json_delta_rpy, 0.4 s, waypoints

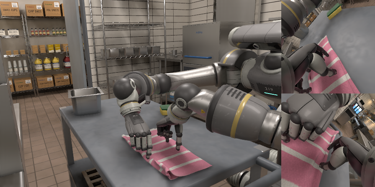R 783 -80 873, 0 0 -100, 7 100 0, 31, tips 13 9 104, 13 70 105, 5 37 63, -9 34 55, -18 32 50. L 679 -74 873, 0 0 -100, 7 100 0, 32, tips 13 -9 104, 12 -69 106, 5 -37 62, -8 -34 55, -18 -33 50. Camera 1069 449 1201, -46 -85 -24, -87 48 -4

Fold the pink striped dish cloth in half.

{"right": {"position": {"x": -0.2, "y": 0.2, "z": -1.1}, "rotation": {"roll": -0.3, "pitch": 0.1, "yaw": 0.1}, "thumb": {"thumb_x": 0.0, "thumb_y": 0.8, "thumb_z": 0.0}, "index": {"index_x": 0.3, "index_y": 0.2, "index_z": 0.1}, "middle": {"middle_x": -0.1, "middle_y": 0.1, "middle_z": -0.3}, "ring": {"ring_x": 0.0, "ring_y": 0.0, "ring_z": -0.1}, "little": {"little_x": 0.2, "little_y": -0.1, "little_z": 0.1}}, "left": {"position": {"x": -14.8, "y": 0.0, "z": 0.4}, "thumb": {"thumb_x": 0.2, "thumb_y": -0.8, "thumb_z": -0.1}, "index": {"index_x": -0.1, "index_y": 0.2, "index_z": -0.1}, "middle": {"middle_x": -0.1, "middle_y": 0.0, "middle_z": -0.4}, "ring": {"ring_x": 0.0, "ring_y": 0.0, "ring_z": 0.1}, "little": {"little_x": 0.3, "little_y": -0.2, "little_z": -0.6}}}
